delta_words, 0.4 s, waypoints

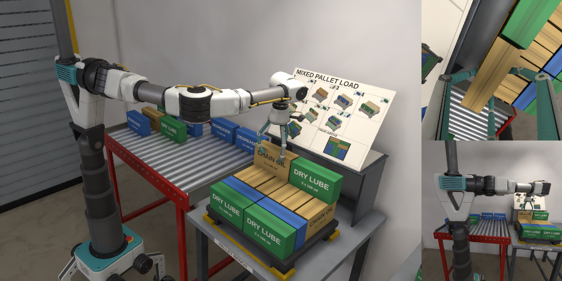R 253 660 1159, -1 100 4, -75 2 -66, 76, tips 0 -42 204, 40 22 199, -40 22 200. Base. Camera 1674, 0 46 89, 100 0 0

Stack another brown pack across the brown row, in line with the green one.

R right 0 tipaway 0 open 21t500501500i517510500m483510500
